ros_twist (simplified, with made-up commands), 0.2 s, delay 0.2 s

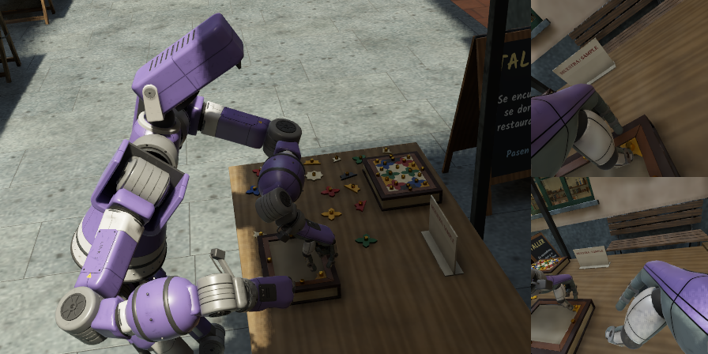R 335 -346 213, -5 71 -70, 100 7 0, 15, tips 15 26 124, 15 68 125, 6 44 74, -10 40 66. L 435 -109 83, 0 0 -100, -97 -23 0, 13, tips 15 -27 125, 15 -67 125, 7 -43 74, -10 -40 66. Base. Camera 438 -1413 1135, -8 85 -51, 100 4 -9

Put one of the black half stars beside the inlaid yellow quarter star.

right_twist: {linear: {x: 0.000, y: 0.000, z: 0.000}, angular: {x: 0.00, y: 0.00, z: 0.00}}
right_gripper: {position: 0.014}
right_thumb: {thumb_x: 0.000, thumb_y: 0.000, thumb_z: 0.000}
right_index: {index_x: 0.000, index_y: 0.000, index_z: 0.000}
right_middle: {middle_x: 0.000, middle_y: 0.000, middle_z: 0.000}
right_ring: {ring_x: 0.000, ring_y: 0.000, ring_z: 0.000}
left_twist: {linear: {x: 0.001, y: 0.002, z: 0.000}, angular: {x: 0.00, y: 0.00, z: 0.00}}
left_gripper: {position: 0.013}
left_thumb: {thumb_x: 0.000, thumb_y: 0.000, thumb_z: 0.000}
left_index: {index_x: 0.000, index_y: 0.000, index_z: 0.000}
left_middle: {middle_x: 0.000, middle_y: 0.000, middle_z: 0.000}
left_ring: {ring_x: 0.000, ring_y: 0.000, ring_z: 0.000}
cmd_vel: {linear: {x: 0.000, y: 0.000}, angular: {z: 0.00}}
